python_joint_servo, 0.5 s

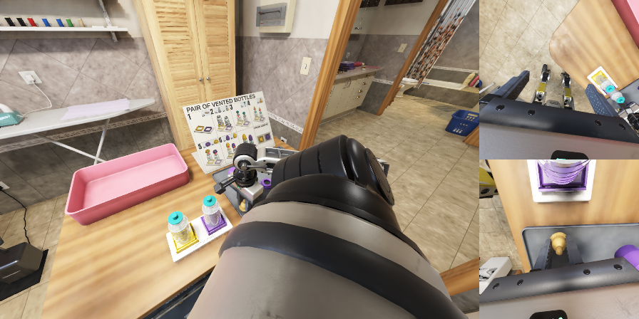R joints -44 52 29 134 -123 94 128, 218 -384 36, 0 0 -100, 95 -33 0, 25. L joints 113 22 -91 97 112 -94 76, 401 43 304, 0 0 -100, 0 -100 0, 110. Torso joints 481. Base. Head -63 39. Camera 79 -77 506, 36 -70 -62, -89 -45 0
right.servo_j([-0.771, 0.909, 0.511, 2.333, -2.152, 1.634, 2.237])
right.gripper.move(0.025)
left.servo_j([1.967, 0.387, -1.596, 1.696, 1.950, -1.647, 1.320])
left.gripper.move(0.110)
torso.move(0.481)
base.move(0.000, 0.000, 0.000)
head.move(-1.099, 0.674)

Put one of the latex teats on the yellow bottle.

right.servo_j([-0.816, 1.034, 0.828, 2.437, -1.856, 1.801, 1.589])
right.gripper.move(0.014)
